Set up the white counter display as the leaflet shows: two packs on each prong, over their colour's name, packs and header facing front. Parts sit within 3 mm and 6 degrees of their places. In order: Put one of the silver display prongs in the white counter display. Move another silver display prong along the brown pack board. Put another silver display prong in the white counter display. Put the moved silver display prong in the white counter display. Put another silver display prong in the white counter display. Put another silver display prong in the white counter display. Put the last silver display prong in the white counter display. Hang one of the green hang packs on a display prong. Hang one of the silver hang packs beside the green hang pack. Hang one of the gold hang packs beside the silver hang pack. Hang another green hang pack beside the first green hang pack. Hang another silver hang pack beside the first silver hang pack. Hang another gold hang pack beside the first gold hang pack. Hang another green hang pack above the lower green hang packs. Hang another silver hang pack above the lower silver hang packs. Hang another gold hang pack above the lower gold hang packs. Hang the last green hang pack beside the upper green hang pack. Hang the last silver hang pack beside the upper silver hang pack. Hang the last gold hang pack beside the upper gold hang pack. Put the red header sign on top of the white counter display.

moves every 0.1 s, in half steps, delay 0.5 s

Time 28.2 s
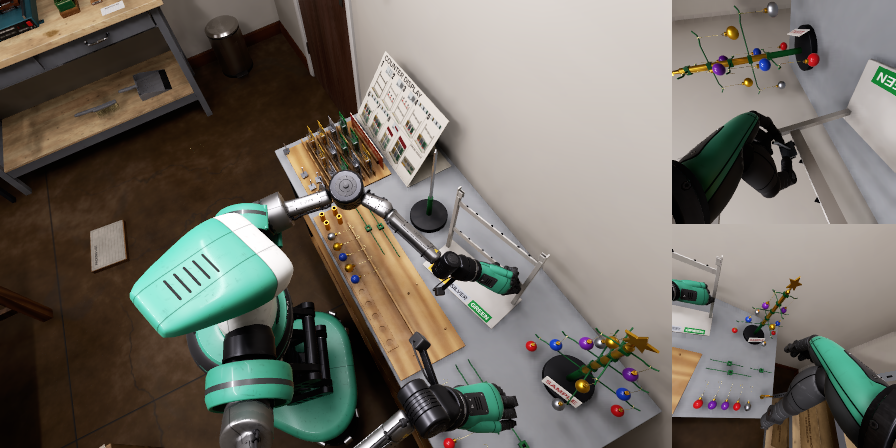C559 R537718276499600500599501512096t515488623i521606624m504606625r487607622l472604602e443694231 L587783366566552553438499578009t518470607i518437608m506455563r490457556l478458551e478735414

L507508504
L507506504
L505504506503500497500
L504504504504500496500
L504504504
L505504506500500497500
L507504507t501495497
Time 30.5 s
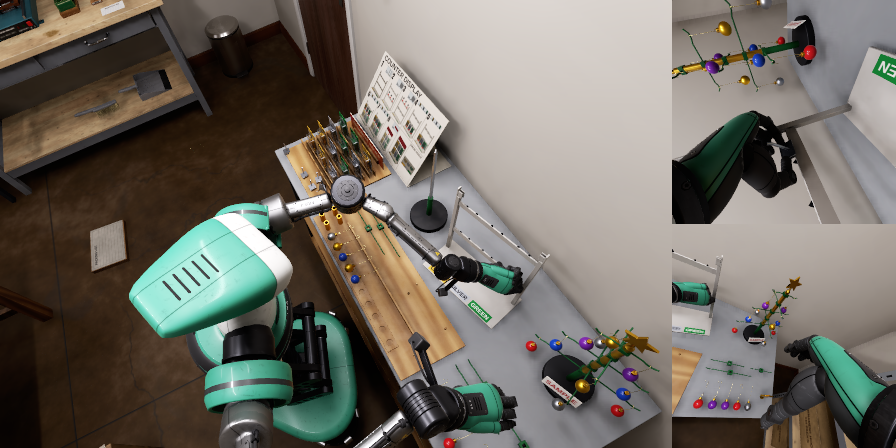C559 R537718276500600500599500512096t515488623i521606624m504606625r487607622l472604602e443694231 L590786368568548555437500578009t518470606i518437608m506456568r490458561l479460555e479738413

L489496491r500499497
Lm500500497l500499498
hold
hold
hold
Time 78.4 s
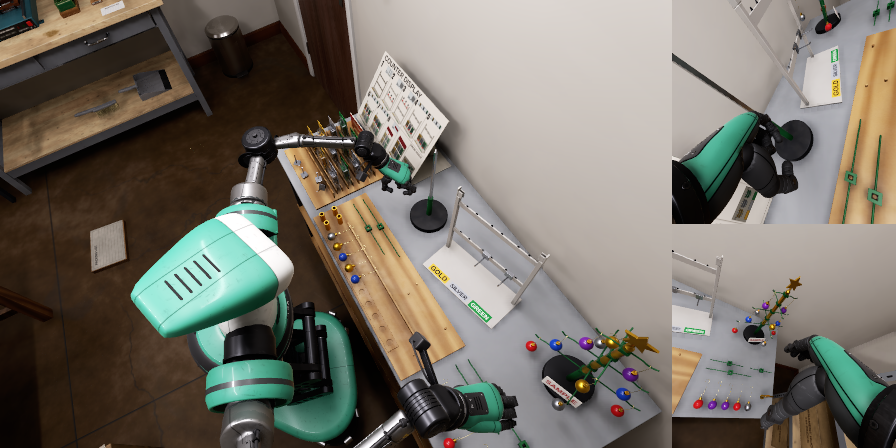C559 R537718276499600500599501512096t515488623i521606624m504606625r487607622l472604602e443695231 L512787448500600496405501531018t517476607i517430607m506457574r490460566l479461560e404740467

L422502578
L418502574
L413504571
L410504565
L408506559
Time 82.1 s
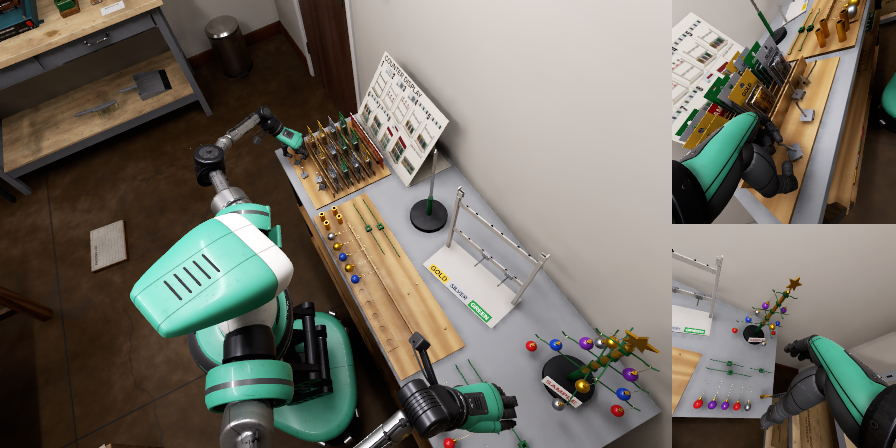C559 R537718276500600500599501512096t515488623i521606624m504606625r487607622l472604602e443695231 L420820515498600496405500531018t517476607i517430607m506457574r490460566l479461560e370745456

hold
hold
hold
Lt501495499i501505500
hold
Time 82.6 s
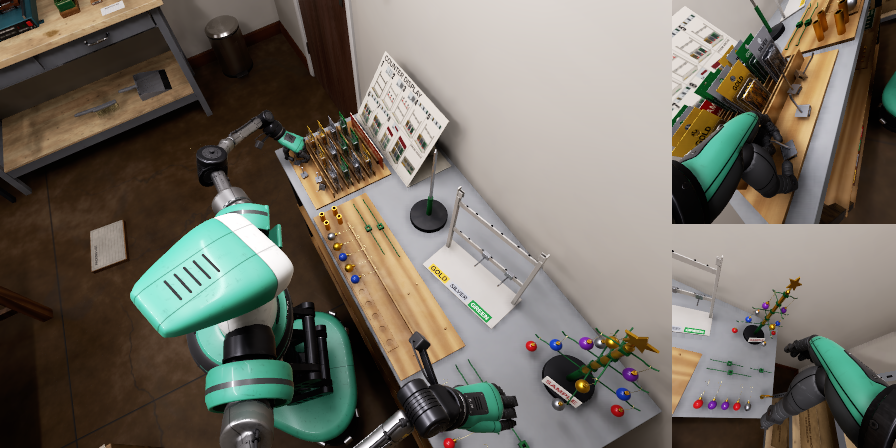C559 R537718276500600500599501512096t515488623i521606624m504606625r487607622l472604602e443695231 L421824515498600496405500531018t517476607i517430607m506457574r490460566l479461560e371746456

Li500505500
Lt500498500i500505500
hold
Lt499502500i500501500
Lt500499498i501503498m500500499r500499498l500499498
Lm500500497r500500497l500500497
Lt501496499i501504499r500500497
Lt500496499m500500497r500500497l500500498
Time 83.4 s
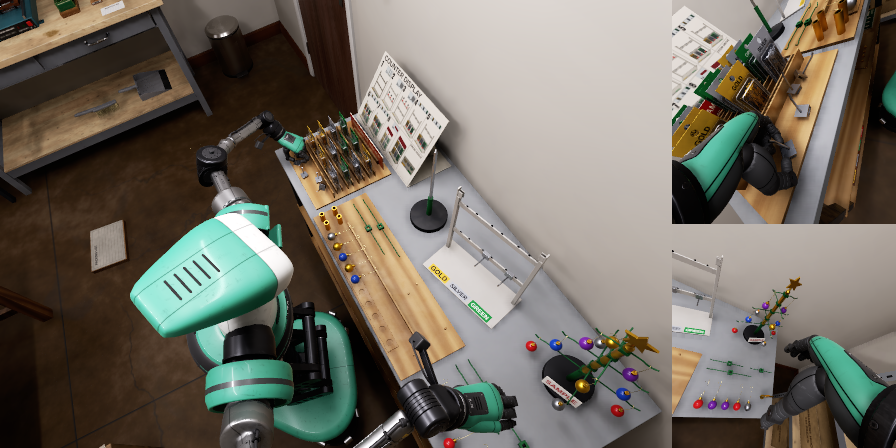C559 R537718276500600500599501512096t515488623i521606624m504606625r487607622l472604602e443695231 L421823515498600496405500531010t518472606i518436608m506457574r490460566l479461560e371746456

Lt500495499i500505499m500500497l500499498
Lt500495498i500506497m500500497r500499498l501499498
Li501507497m500500497r500499498l501499498
hold
Lt500494497i501508496m500499498r500499498l500500498
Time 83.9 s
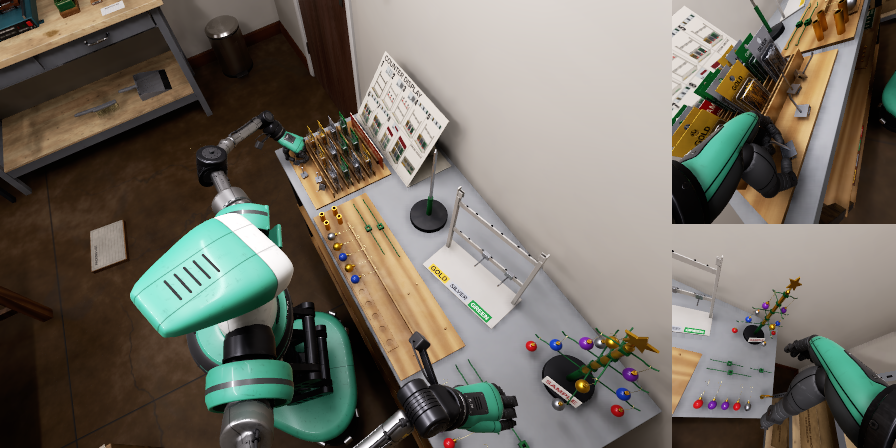C559 R537718276500600500599501512096t515488623i521606624m504606625r487607622l472604602e443695231 L421823515498600496405500531010t518471606i518437608m507456571r490460562l479461557e370746456

L500500500
L500496500t501492497i502509496m500499498r500499498l500499498
L501488501
L501476501t500490496i502511495m500500498r499499498l500499498
L502466496501500499500
L506456489504502496500
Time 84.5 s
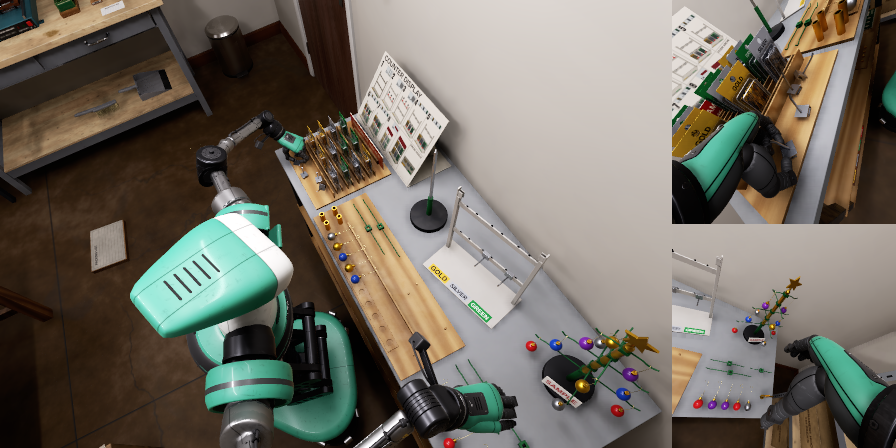C559 R537718276500600500599501512096t515488623i521606624m504606625r487607622l472604602e443695231 L420823515498600496405500531010t518471606i518436608m507456566r490459559l479460554e370746456

L518448475507504493500
L534444454510504493500
L549446435513504491500
L559452423515506489500
L565460420516506488500
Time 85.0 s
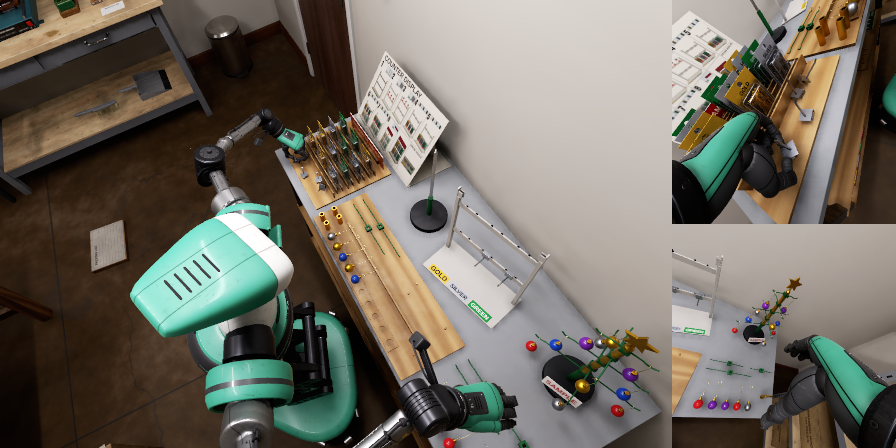C559 R537718276499600500599501512096t515488623i521606624m504606625r487607622l472604602e443695231 L421818515499600497405500531010t518471607i518437608m507455564r490457557l478458551e367744454

L569466419517508486500
L572472419517508486500
L576478420519508485500
L579482423520508484500
L582486426520508484500
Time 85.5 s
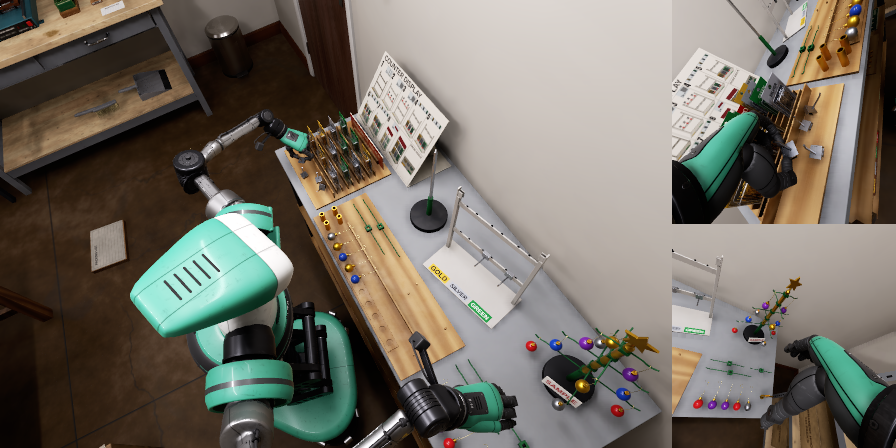C559 R537718276499600500599501512096t515488623i521606624m504606625r487607622l472604602e443695231 L435803498509599511407504537010t518471607i518437608m507455564r490457557l478458551e355738444

L584488432522508485500
L588490436522508485500
L583494442522508485500
L568496453517506486500
L559496458514506489500
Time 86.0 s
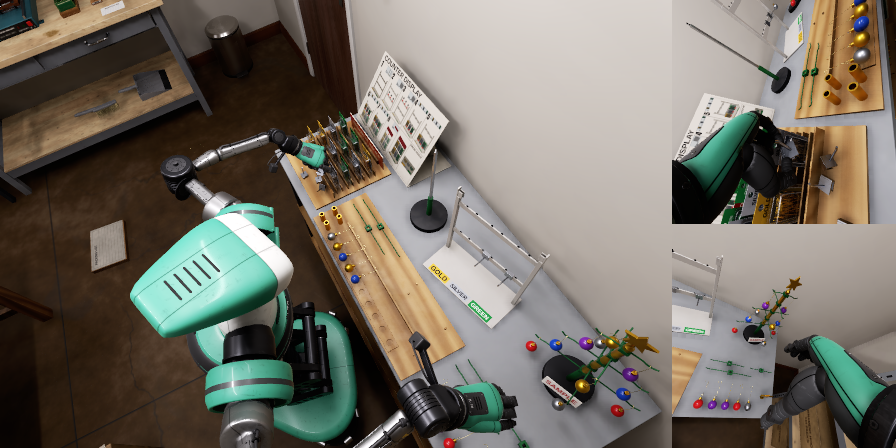C559 R537718276500600500599501512096t515488623i521606624m504606625r487607622l472604602e443695231 L454797479521594526411508544010t518471607i518437608m507455564r490457557l478458551e352735440

L558496459515508489500e539504532
L564498457516508488500e527556535
L566496457517506486500e530578535
L574494453517506486500e545580537
L582492445522508485500e571568541
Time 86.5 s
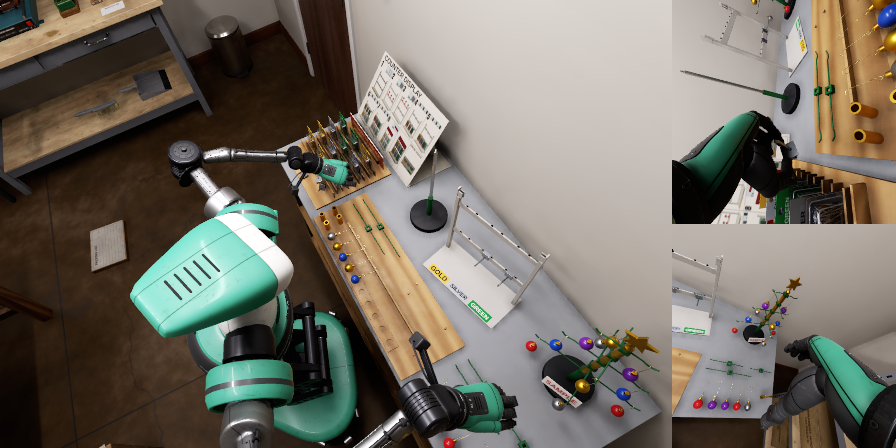C559 R537718276500600500599500512096t515488623i521606624m504606625r487607622l472604602e443695231 L478795463536584542415510552010t518471607i518437608m507455564r490457557l478458551e363724449

L587492438525508482500
L584490432525508482500
L582488429525508482500
L580488428523508484500
L579490426523508484500
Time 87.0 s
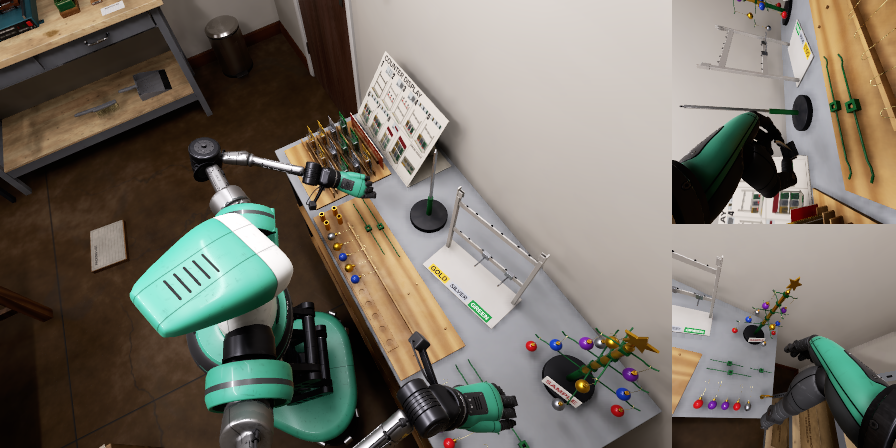C559 R537718276500600500599501512096t515488623i521606624m504606625r487607622l472604602e443695231 L495794451547573550420511559010t518471607i518437608m507455564r490457557l478458551e376742459

L576490423525510485500
L575488422525510485500
L575488422522508485500
L575488422520508487500e623488464
L576488423519506488500
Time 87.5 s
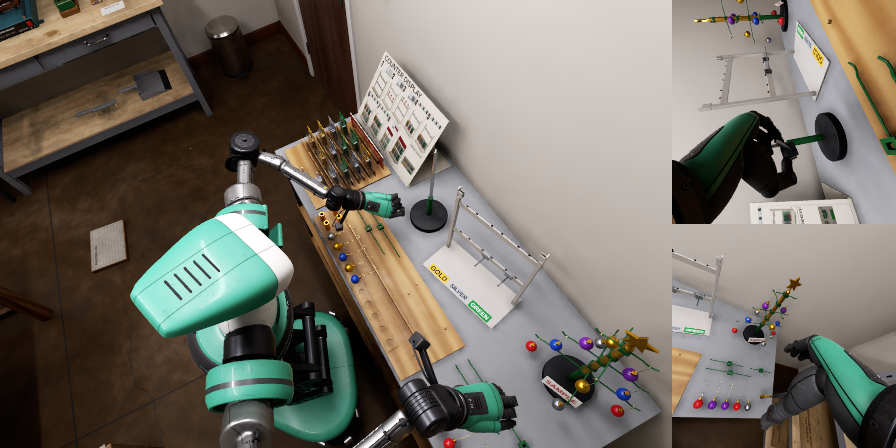C559 R537718276500600500599500512096t515488623i521606624m504606625r487607622l472604602e443695231 L519790432561552559427509567010t518471607i518437608m507455564r490457557l478458551e408743467

L576486429517506489500
L574488436516506491500
L569488457513506491500
L560492482512506492500
L544496500509504495500e522498479
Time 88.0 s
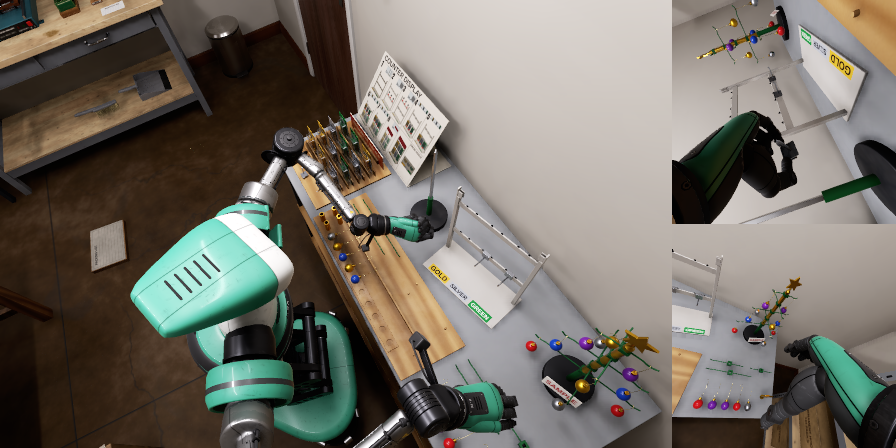C559 R537718276499600500599501512096t515488623i521606624m504606625r487607622l472604602e443695231 L542785408572528563434504575010t518471607i518437608m507455564r490457557l478458551e442740459

L528500509
L512502510501502499500
L503504506
hold
hold
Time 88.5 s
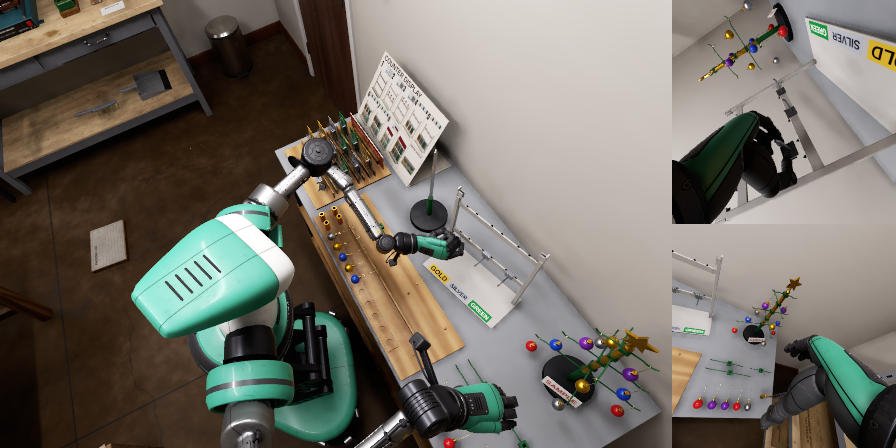C559 R537718276500600500599501512096t515488623i521606624m504606625r487607622l472604602e443695231 L558782398577515562437500578010t518471607i518437608m507455564r490457557l478458551e457741448

hold
hold
L501498501497500506500t501490494i502510496m500499499r500499499
L503498503491500514500
L504498504487500518500
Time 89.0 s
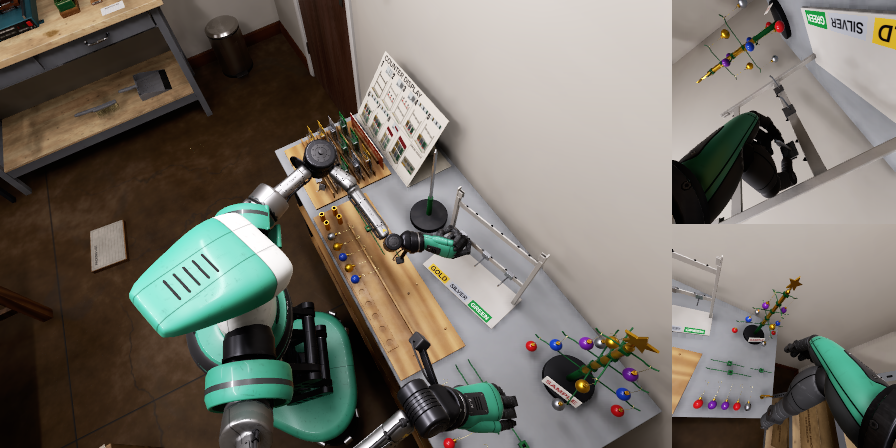C559 R537718276499600500599501512096t515488623i521606624m504606625r487607622l472604602e443694231 L561783399578514562438500578010t518471607i518437608m507455564r490457557l478458551e457741448

L506500503485500519500
L506502503490500512500
L507502504498500504500
L505504506
L504506504
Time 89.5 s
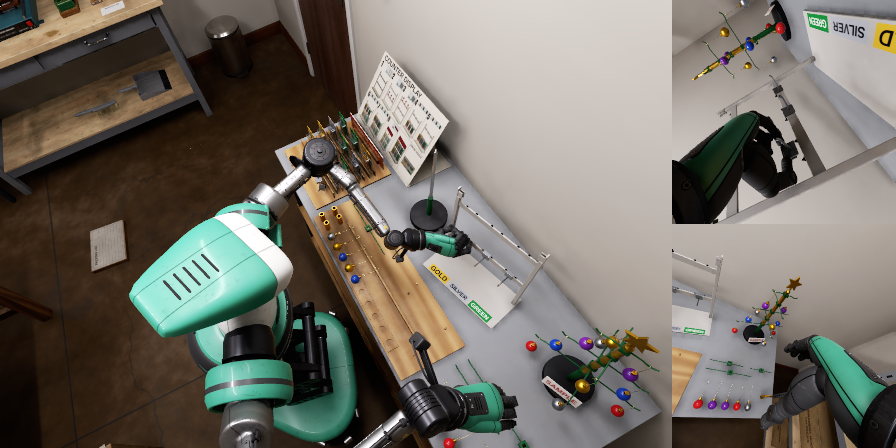C559 R537718276499600500599501512096t515488623i521606624m504606625r487607622l472604602e443694231 L562783400576526560438499578010t518471607i518436609m507454563r490457556l478458551e456739449

L504504504
L504502504
L504504504
L503506503
L501510501500500497500
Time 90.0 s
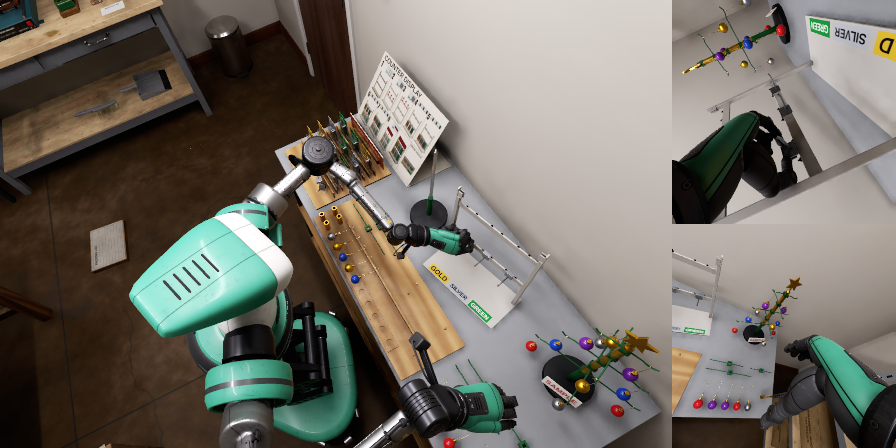C559 R537718276499600500599501512096t515488623i521606624m504606625r487607622l472604602e443694231 L563784401574530560438498578010t518470606i518436609m507454563r490457556l478458551e456738449

L500510500503500494500
L497508500506500492500
L496510498507500493500
L497514500506500495500
L500514500504500496500
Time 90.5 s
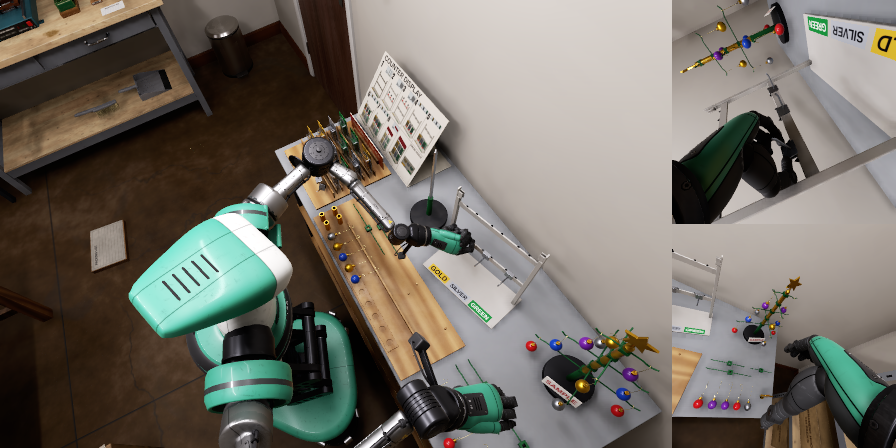C559 R537718276500600500599500512096t515488623i521606624m504606625r487607622l472604602e443694231 L564786401575529560438499578010t519470606i518436609m507454563r490457556l478458551e457739448

L501510501
L500510503
Le503498497
hold
hold
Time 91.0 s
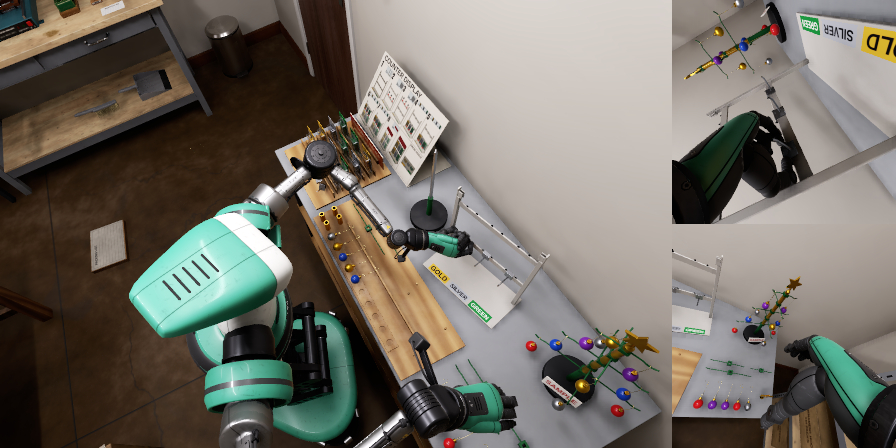C559 R537718276500600500599501512096t515488623i521606624m504606625r487607622l472604602e443694231 L563788401576522561438499579010t518471607i518436609m507454563r490457556l478458551e457742448

Lt500493497i501508496
Lt500498499i500502499
Lt500501500i500499500
L501500501t500502500i500498500
Lt500503500i500497500
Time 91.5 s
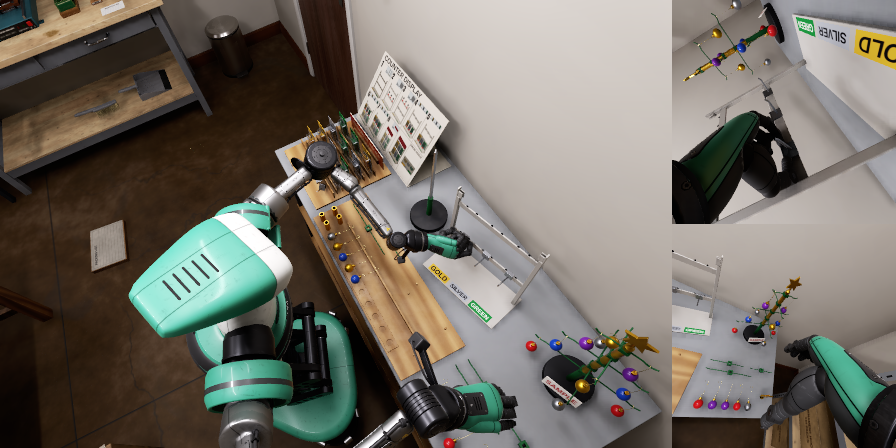C559 R537718276500600500599500512096t515488623i521606624m504606625r487607622l472604602e443694231 L563789401576522561438498578010t519471607i518436609m507454563r490457556l478458551e458742448

Lt500503500i500497500
Lt499505501i499494500m500501502r500501502l500501501
Lt498505501m500501505r500502503l500501504
Lt498504500i499498500m500500506r500502507l500501503
Lt498502499m500500506r500500504l501501505
